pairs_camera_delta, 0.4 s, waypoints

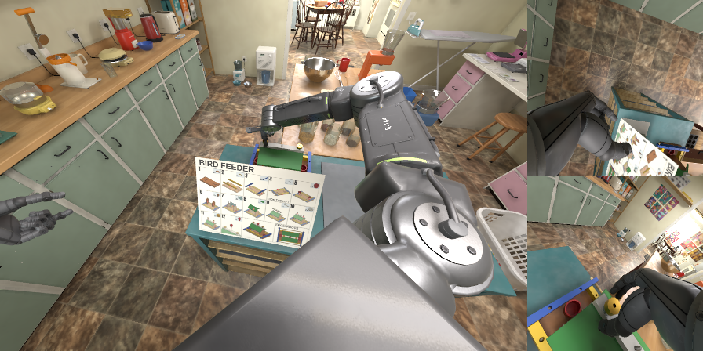R 6 -151 772, 0 62 78, -9 -78 62, 43, tips 13 11 104, 20 67 106, 6 66 105, -8 33 55, -18 33 50. L -424 62 369, 60 -30 74, 32 -76 -57, 25, tips 13 -13 105, 13 -66 106, 6 -37 62, -8 -34 56, -18 -33 50. Base. Head -35 52. Camera 685, 0 -62 -79

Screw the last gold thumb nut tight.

R: position x=+2 y=+1 z=+0 rotation rx=+0.1 ry=-26.1 rz=-33.1 grip=+1 thumb thumb_x=-1 thumb_y=-1 thumb_z=+0 index index_x=+1 index_y=+1 index_z=+0 middle middle_x=+0 middle_y=+0 middle_z=+0 ring ring_x=+0 ring_y=+0 ring_z=+0 little little_x=+0 little_y=+0 little_z=-1 | L: position x=+0 y=+0 z=+1 rotation rx=+0.1 ry=-0.1 rz=-0.6 grip=+1 thumb thumb_x=+0 thumb_y=+0 thumb_z=+0 index index_x=+0 index_y=+0 index_z=+0 middle middle_x=+0 middle_y=+0 middle_z=+0 ring ring_x=+0 ring_y=+0 ring_z=-1 little little_x=+0 little_y=+0 little_z=+0 | base forward=+0 left=+0 turn_left=+0.0 | head pan=+0.2 tilt=+0.0
